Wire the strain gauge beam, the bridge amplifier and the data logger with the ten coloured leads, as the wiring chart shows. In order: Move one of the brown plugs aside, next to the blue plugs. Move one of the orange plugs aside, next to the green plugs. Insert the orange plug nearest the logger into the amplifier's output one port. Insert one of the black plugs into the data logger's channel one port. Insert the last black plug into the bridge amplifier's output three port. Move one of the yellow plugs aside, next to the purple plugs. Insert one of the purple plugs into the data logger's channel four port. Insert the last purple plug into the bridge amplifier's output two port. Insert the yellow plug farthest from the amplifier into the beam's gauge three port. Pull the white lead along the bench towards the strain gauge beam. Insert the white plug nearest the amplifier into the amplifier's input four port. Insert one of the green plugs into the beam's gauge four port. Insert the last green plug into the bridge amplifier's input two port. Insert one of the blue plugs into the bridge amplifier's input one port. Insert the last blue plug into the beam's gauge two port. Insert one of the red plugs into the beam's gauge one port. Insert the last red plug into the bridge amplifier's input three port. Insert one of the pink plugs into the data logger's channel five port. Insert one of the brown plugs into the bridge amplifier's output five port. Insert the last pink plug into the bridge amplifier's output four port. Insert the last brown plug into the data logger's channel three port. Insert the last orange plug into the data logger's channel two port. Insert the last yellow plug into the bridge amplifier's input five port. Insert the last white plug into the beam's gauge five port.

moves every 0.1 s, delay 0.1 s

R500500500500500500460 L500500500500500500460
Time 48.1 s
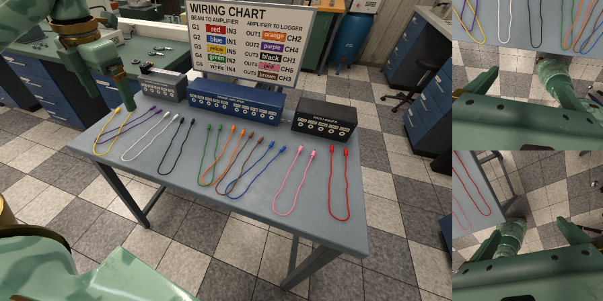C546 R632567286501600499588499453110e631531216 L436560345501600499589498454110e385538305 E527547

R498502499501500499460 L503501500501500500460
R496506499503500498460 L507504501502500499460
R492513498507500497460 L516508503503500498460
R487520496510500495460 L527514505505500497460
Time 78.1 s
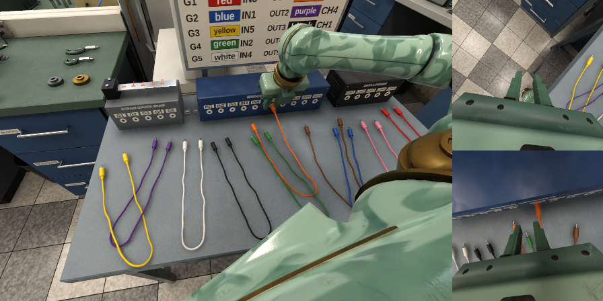C553 R535596365495594534598499519023e606541320 L381581265482594528582499557023e375546182 E465553

R461499469499494500500e474510520
R461503468500494500500
R465505472500494500500
R469506475500495500500
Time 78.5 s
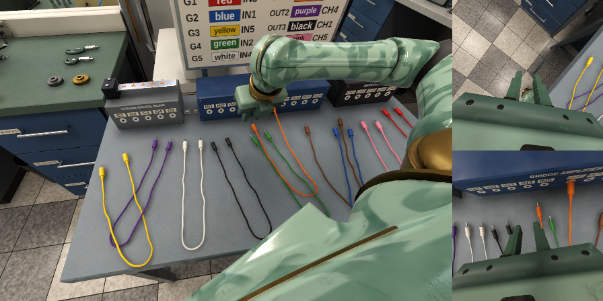C553 R517596350491594533596499528023e596545328 L381581265482594528582499557023e375546182 E465553

R475506480500496500500
R480504485500496500500
R487502490
R492501494
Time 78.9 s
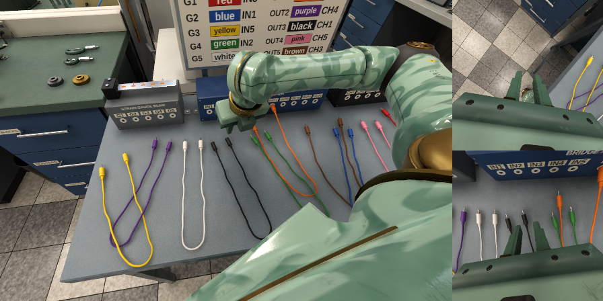C553 R507598342490594532594498534023e585550333 L381581265482594528582499557023e375546182 E465553

hold
hold
hold
R500505500
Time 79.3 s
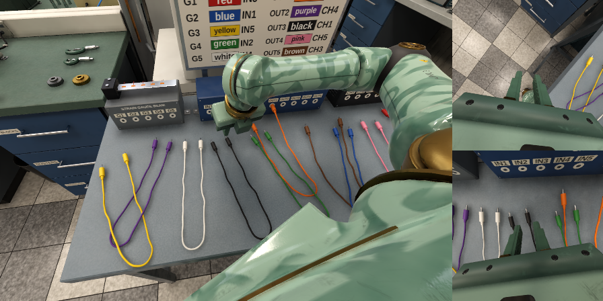C553 R505598341490594532594499534023e582550334 L381581265482594528582499557023e375546182 E465553

R500512502500499500500
R499522504
R498528505
R499529505
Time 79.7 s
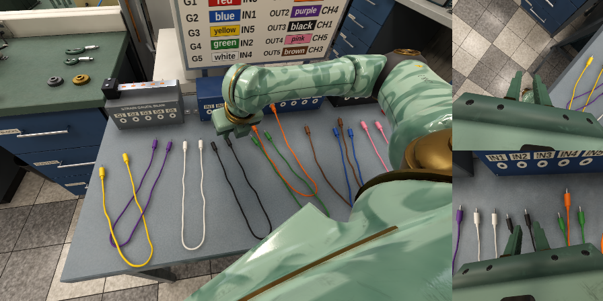C553 R505605343490594532594498535023e582553334 L381581265482594528582499557023e375546182 E465553

R500524504
R500517503
R499510502
R499504501
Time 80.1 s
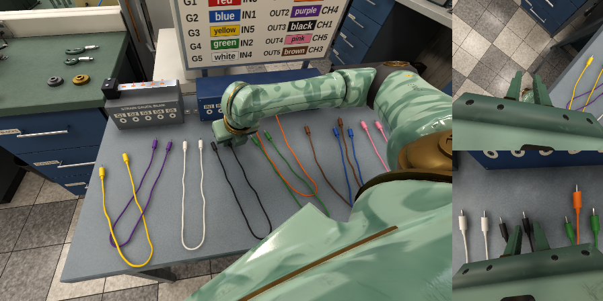C553 R504615344490594532594498535023e582558332 L381581265482594528582499557023e375546182 E465553

hold
hold
R501500499500500500477
hold
hold
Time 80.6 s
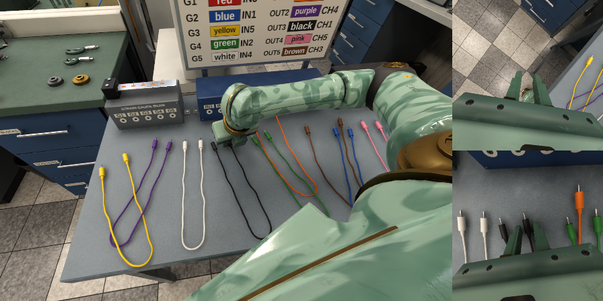C553 R504615345489594532594499535018e582558332 L381581265482594528582499557023e375546182 E465553

R500499500
R500498500
R500494499
R500488498
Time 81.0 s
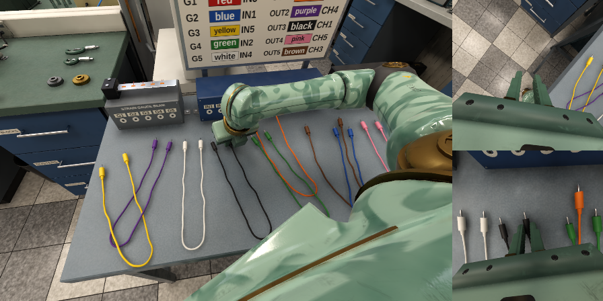C553 R504615344490594532594498535012e582558332 L381581265482594528582499557023e375546182 E465553

R502478496
R503468495
R504464493
R504465492499500500500
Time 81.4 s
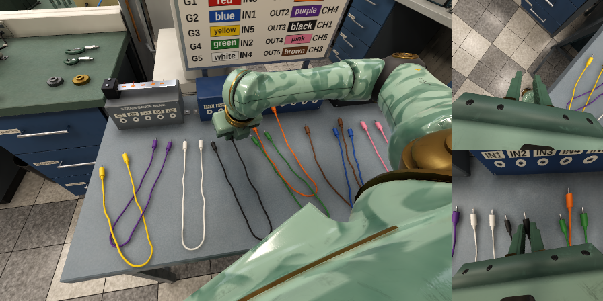C553 R505604343489594532594499535012e583554333 L381581265482594528582499557023e375546182 E465553

R503469494
R502475496
R501483497
R500490497
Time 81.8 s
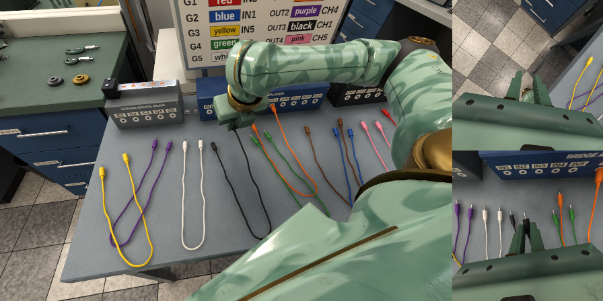C553 R506593341489594532594499535012e583548334 L381581265482594528582499557023e375546182 E465553

R500495498
hold
R500499500
hold
R501499500
R506499501
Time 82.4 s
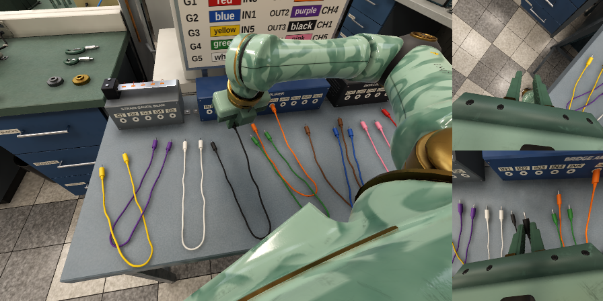C553 R506590340489594531594499535012e583546335 L381581265482594528582499557023e375546182 E465553

R514499502500501500500
R527498503500502500500
R540496505500502500500
R549495508500502500500
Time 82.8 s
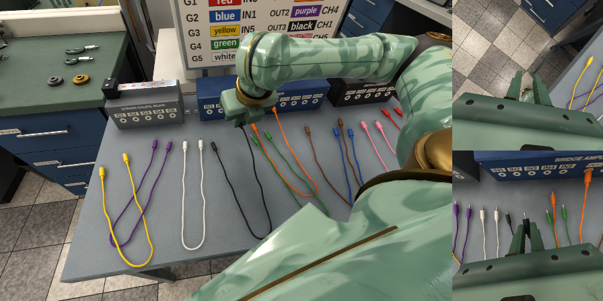C553 R512590341490594532594499534012e590545331 L381581265482594528582499557023e376546182 E465553

R553495510500503500500
R554495510500503500500
R556496510500503499500
R557498510500504499500
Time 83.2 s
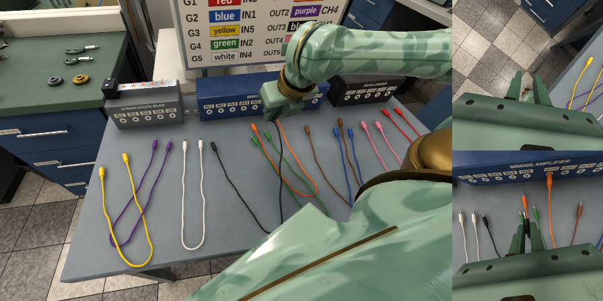C553 R534588345490594532595500530012e611537315 L381581265482594528582499557023e375546182 E465553

R557500511500504500500e529479448
R556500513500503500500e522484452
R556500514500503500500e516489457
R556501516500503499500e511493465
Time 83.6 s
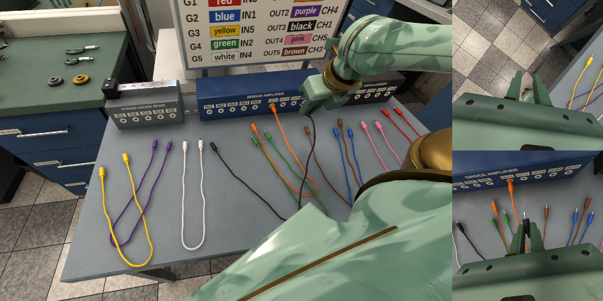C553 R558588350492594532597499526012e624528293 L381581265482594528582499557023e375546182 E465553

R555501518501503499500e507497473
R555504519500503499500e505499480
R555506520500503500500e503503487
R553507521501503500500
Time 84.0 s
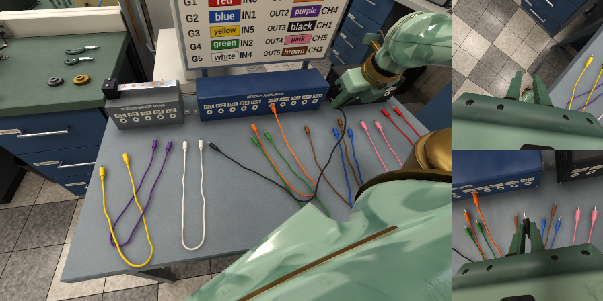C553 R582589357494594533598499521012e627526280 L381581265482594528582499557023e375546182 E465553

R552507522501503499500
R546511521500503499500
R537518519500503499500e499509510
R522526516501503499500e498511513
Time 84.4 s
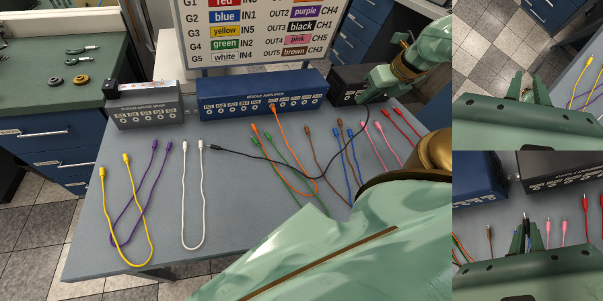C553 R602592366495594533598499517012e628527279 L381581265482594528582499557023e375546182 E465553

R508531513e497510515
R500527513
R496518515
R496510513500501500500
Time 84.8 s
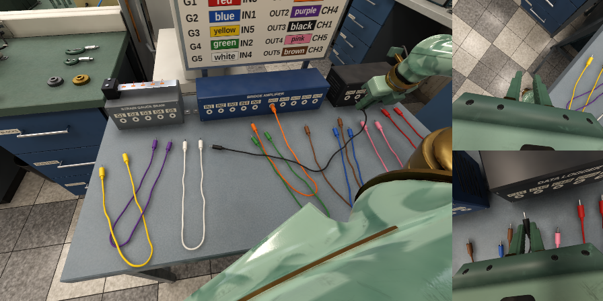C553 R610604373496594534599499514012e627531285 L381581265482594528582499557023e375546182 E465553

R496503510
hold
R499499501
hold
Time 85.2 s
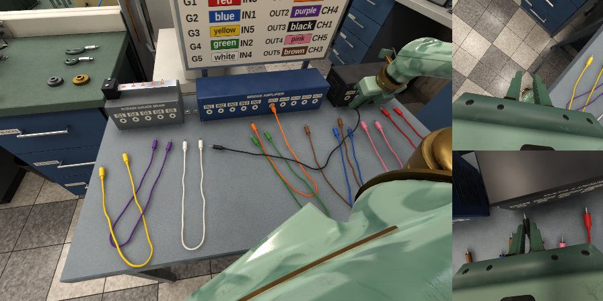C553 R609607377497594533599499513012e625532290 L381581265482594528582499557023e375546182 E465553

hold
R499498502498499500500
R498497505497499500500
R498498509498499500500
